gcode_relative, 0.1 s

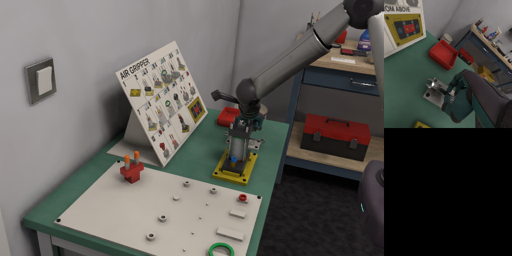R 505 -196 12, 0 0 -100, 1 -100 0, 1, tips 18 34 106, 19 56 108, 7 44 65, -10 41 58, -21 41 53. Base. Camera 344 881 588, 27 -85 -46, -94 -33 6

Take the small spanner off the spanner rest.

G91 G1 X-3.7 Y0.3 Z4.6 A0.0 B0.1 C-2.0 S0.0
M100 (ring) -0.9 0.8 -0.6
M100 (little) -0.4 1.0 -1.0
